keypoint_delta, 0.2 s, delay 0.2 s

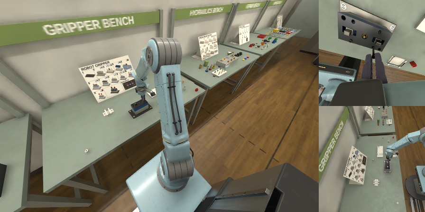R -118 534 573, 0 100 -1, 34 1 94, 7. Base. Camera 666, 0 73 68, 100 0 0

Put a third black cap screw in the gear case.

R500504499502501506498501494
